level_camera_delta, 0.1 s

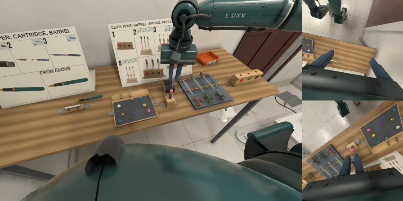R 87 308 368, 0 100 0, -100 0 5, 13. L -428 190 93, 0 100 0, -96 0 -28, 110. Base. Head -16 51. Camera 477, 0 77 63, 100 0 0

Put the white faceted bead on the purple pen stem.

R500505499500500500487 L500500500 B500500500
